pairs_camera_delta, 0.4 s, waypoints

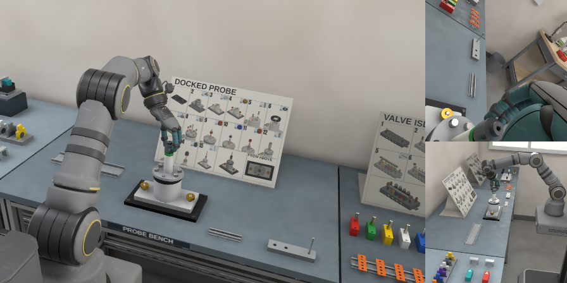R -119 12 1094, -9 86 50, 66 43 -61, 19, tips 12 23 104, 20 54 105, 4 55 105. Base. Camera 1592, 9 -87 -48

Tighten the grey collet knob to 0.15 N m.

position x=-1 y=+1 z=+0 rotation rx=-2.8 ry=+15.5 rz=+8.5 grip=-15 thumb thumb_x=+3 thumb_y=+15 thumb_z=-4 index index_x=-1 index_y=-8 index_z=-3 middle middle_x=+0 middle_y=-7 middle_z=-3 | base forward=+0 left=+0 turn_left=+0.0
